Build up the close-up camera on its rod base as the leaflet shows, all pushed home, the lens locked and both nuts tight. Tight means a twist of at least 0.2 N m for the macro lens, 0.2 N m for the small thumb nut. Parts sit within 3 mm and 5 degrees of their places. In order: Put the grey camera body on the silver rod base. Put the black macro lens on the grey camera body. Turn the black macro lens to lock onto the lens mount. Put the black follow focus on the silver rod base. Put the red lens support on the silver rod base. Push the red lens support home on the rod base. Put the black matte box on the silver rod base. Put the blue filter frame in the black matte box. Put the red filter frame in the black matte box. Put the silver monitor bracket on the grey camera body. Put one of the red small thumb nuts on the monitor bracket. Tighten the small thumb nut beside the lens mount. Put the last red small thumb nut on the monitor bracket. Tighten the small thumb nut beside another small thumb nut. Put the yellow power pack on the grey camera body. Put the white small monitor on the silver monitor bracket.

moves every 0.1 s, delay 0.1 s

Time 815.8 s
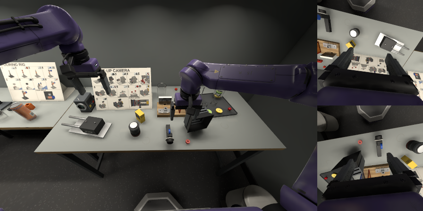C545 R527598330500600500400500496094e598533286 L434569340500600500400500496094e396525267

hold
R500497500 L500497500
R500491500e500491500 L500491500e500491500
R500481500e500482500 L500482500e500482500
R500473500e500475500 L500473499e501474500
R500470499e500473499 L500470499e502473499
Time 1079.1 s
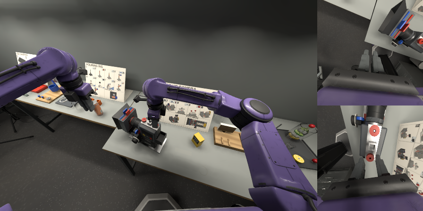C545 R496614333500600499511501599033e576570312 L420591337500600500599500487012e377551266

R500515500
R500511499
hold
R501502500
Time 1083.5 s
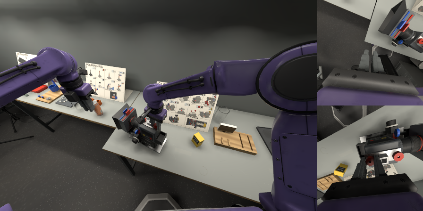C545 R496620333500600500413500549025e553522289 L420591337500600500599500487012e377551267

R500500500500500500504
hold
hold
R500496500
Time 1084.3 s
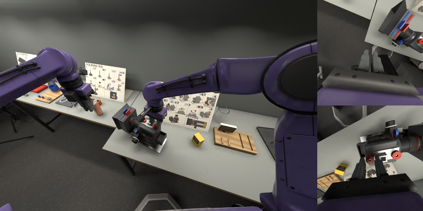C545 R496616333500600500412500547032e554521287 L420591337500600500599500487012e377551266

R500498501499435500500e525519521
R500500501499432500500
R500500501500432500500e522523520
R500500500500432500500
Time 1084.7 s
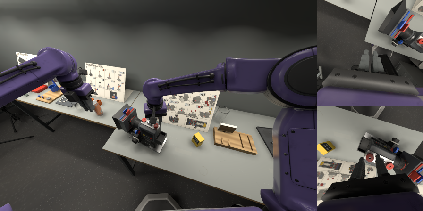C545 R496614333500600499403500477033e561526293 L420591337500600500599500487012e377551266

R500500499500431500500
R501500499500431500500e518526517
R501500500500431500500
R501501500500432500500e515528515
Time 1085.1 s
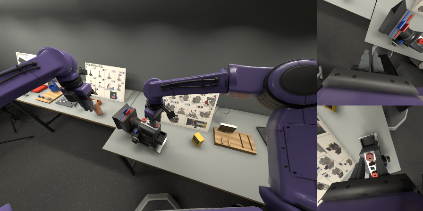C545 R496614333501600500455500411033e568534300 L420591337500600500599500487012e377551267

R500501500500432500500
R500500500500432500500e511528512
R499500500500432500500
R500500500500431500500e508529511
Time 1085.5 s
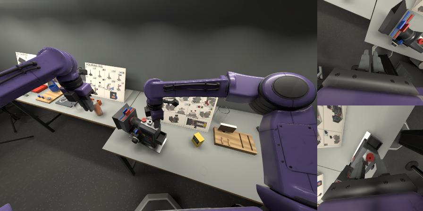C545 R496614333501600500538500408033e573544305 L420591337500600500599500487012e377551266

R500500500500431500500
R501500500500431500500
R500501500500432500500e505527507
R500500500500432500500
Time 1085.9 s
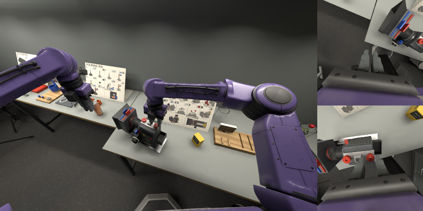C545 R496614333500600500595500469033e576554308 L420591337500600500599500487012e377551266

R500500500499432500500e503529506
R500500500500431500500
R500501500500431500500e499530505
R500501499500431500500
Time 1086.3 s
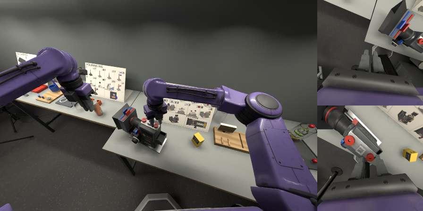C545 R496614333500600500585500552033e576564311 L420591337500600500599500487012e377551266

R500500499499432500500e497528503
R500503500500441500500
R500510500500463500500
R500515500500484500500
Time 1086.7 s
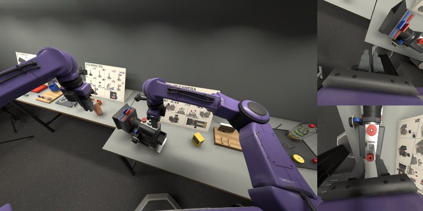C545 R496614333500600500518500598033e576573312 L420591337500600500599500487012e377551267

R500515499
R500510500
R500505500
R500502500
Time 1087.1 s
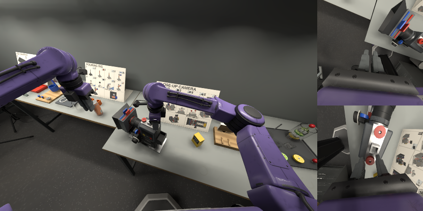C545 R496619333500600499504501600033e575578312 L420591337500600500599500487012e377551266

hold
hold
hold
R501500500500500500467
hold
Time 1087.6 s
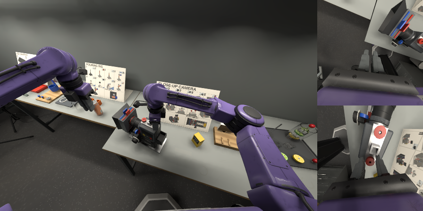C545 R495620333500600500504500600033e576578312 L420591337500600500599500487012e377551267

hold
hold
R500500500500508500500
R501500500500529500500e502491500
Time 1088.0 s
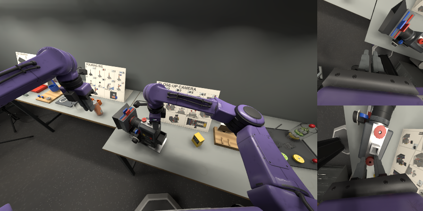C545 R496620333500600500505500600024e576578312 L420591337500600500599500487012e377551267

R501499500500550500500
R500499500500562500500e502478499
R500499500500565500500
R500499500500565500500e501477498
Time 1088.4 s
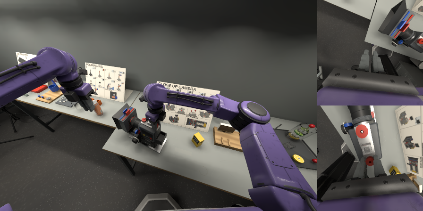C545 R496620333500600500560500580023e576573312 L420591337500600500599500487012e377551267

R500499500500566499500
R500499500500566499500e498476497
R500499500500566499500
R500499500500565499500e499476495
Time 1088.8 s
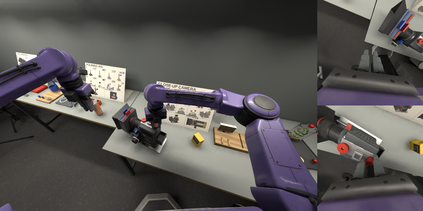C545 R496620333500600500600500510023e576564311 L420591337500600500599500487012e376551267

R500499500500565499500
R500499500500565499500e496476494
R500499500500566499500
R500499500500566499500e493476493
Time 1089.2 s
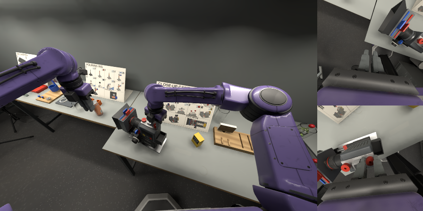C545 R496620333500600500575500434023e575555309 L420591337500600500599500487012e376551267

R500499499500566499500
R500499499500566499500e491475491
R500499499500565499500
R500499500500565499500e488476490
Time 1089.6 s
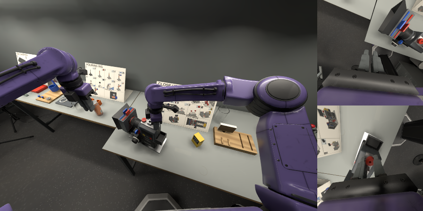C545 R496620333500600500502500400023e573546306 L420591337500600500599500487012e376551266

R500499500500565500500
R500499500500566500500
R500499500500566500500e484476486
R500499500500566500500
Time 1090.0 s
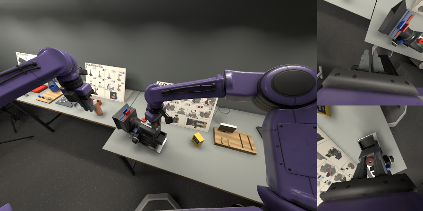C545 R496620333500600500428500431023e568537302 L420591337500600500599500487012e376551267

R500499500500565500500
R500499500500565500500e480478484
R500499500500562500500
R500499500500555499500
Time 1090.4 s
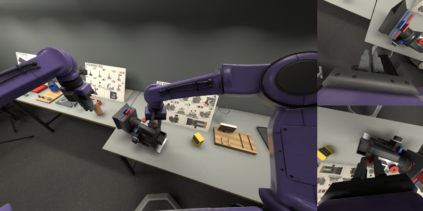C545 R496620333500600500400500506023e562529296 L420591337500600500599500487012e377551267

R500499500500545500500e483488487
R500499500500536500500
R500499500500526500500
R500499500500515499500
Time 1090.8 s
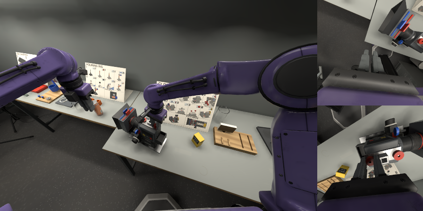C545 R496620333500600499418500557023e556524291 L420591337500600500599500487012e377551267

hold
hold
R500499500500501500500
hold
R500499500500504500500
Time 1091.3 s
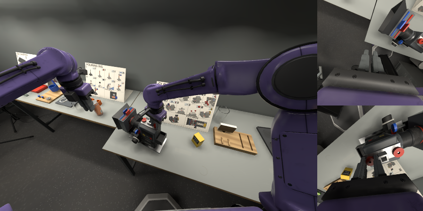C545 R496620333500600499423500564023e554523290 L420591337500600500599500487012e377551266

R500499500500511500500
R500499500500518500500
R500499500500523500500
R500499500500521500500e494496494
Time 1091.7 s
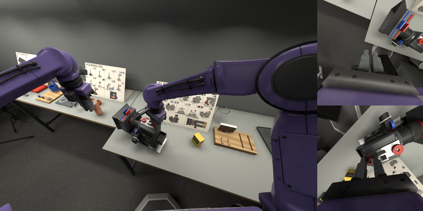C545 R496620333500600499432500573023e553522289 L420591337500600500599500487012e377551266

R500499500500514500500
hold
hold
hold
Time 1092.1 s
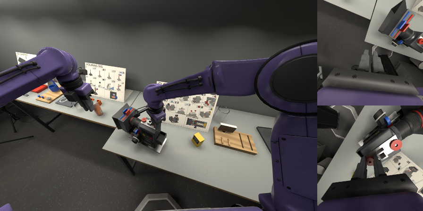C545 R496620333500600499443500582023e551521288 L420591337500600500599500487012e377551266

hold
R500499500500502500510
R500499500500502500505
hold
hold
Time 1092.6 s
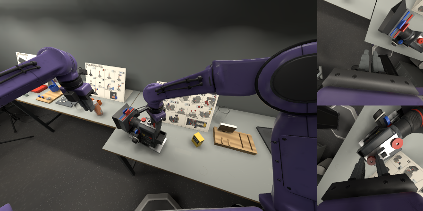C545 R496620333500600499445500583028e551521288 L420591337500600500599500487012e376551267

hold
hold
R500497500
R500493500500499500500
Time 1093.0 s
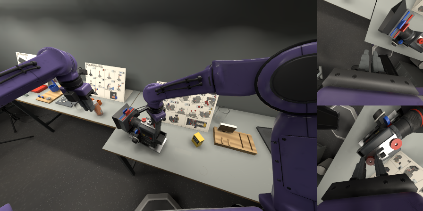C545 R496620333500600499445501584028e551521288 L420591337500600500599500487012e377551267

R500485500
R501479500501498500500
R511474500501500500500
R524475500500501500540
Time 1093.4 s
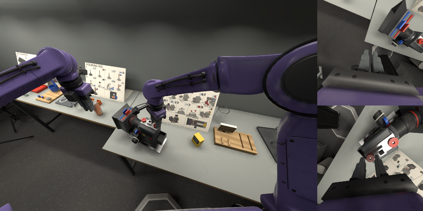C545 R496614333500600500444500583028e552519286 L420591337500600500599500487012e377551266

R543487500500503500540e534490489
R558502500500504500536e541493491
R566515500500504500500e542497493
R567522500499504500500e539500493
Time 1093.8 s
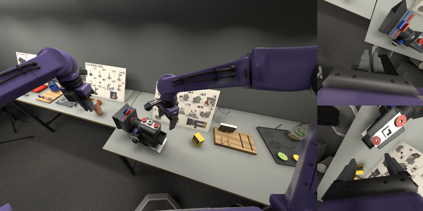C545 R512611333500600500447499585082e563516282 L420591337500600500599500487012e377551267

R565527500499503499500e536504495
R563529500500503499500e534506497
R562532500500504499500e532508498
R562535499500504499500e529510500
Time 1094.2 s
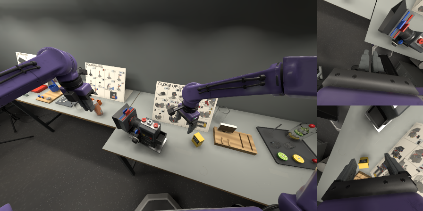C545 R535620333500600500450500587082e577517280 L420591337500600500599500487012e377551266

R560539499500504499500e526513503
R555540500500503499500e523514506
R542538500500503499500e516514509
R529532500
